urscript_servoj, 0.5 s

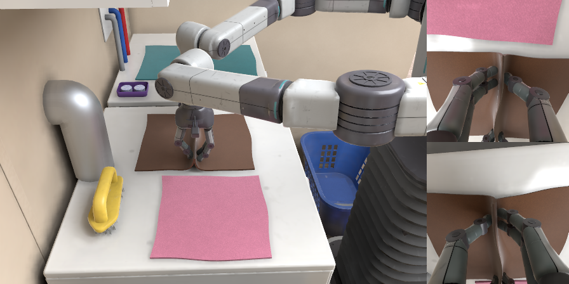R joints 92 32 -92 80 86 -84 -130, 681 -197 31, -1 0 -100, -100 2 1, 4, tips 0 -16 147, 12 6 148, -12 6 148. L joints 94 -1 -97 34 -87 83 34, 683 -16 33, -1 0 -100, 100 -2 -1, 5, tips 0 15 147, 12 -8 148, -12 -7 148. Torso joints 233. Camera 663 720 631, -2 -79 -61, -100 3 0
servoj([1.6086, 0.5512, -1.6103, 1.3965, 1.5010, -1.4716, -2.2736]) # right
rq_move(247) # right
set_thumb([0.000, -0.016, 0.147]) # right
set_index([0.012, 0.006, 0.148]) # right
set_middle([-0.012, 0.006, 0.148]) # right
servoj([1.6393, -0.0114, -1.6907, 0.5940, -1.5108, 1.4484, 0.5852]) # left
rq_move(245) # left
set_thumb([0.000, 0.015, 0.147]) # left
set_index([0.012, -0.008, 0.148]) # left
set_middle([-0.012, -0.007, 0.148]) # left
set_torso([0.233])

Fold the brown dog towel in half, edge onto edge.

servoj([1.6670, 0.5872, -1.5828, 1.4665, 1.4940, -1.5018, -2.2386]) # right
rq_move(255) # right
set_thumb([0.000, -0.002, 0.142]) # right
set_index([0.012, -0.004, 0.144]) # right
set_middle([-0.012, -0.005, 0.144]) # right
servoj([1.7151, 0.0350, -1.6775, 0.6943, -1.5175, 1.4669, 0.6388]) # left
rq_move(255) # left
set_thumb([0.000, 0.001, 0.141]) # left
set_index([0.012, 0.003, 0.144]) # left
set_middle([-0.012, 0.004, 0.143]) # left
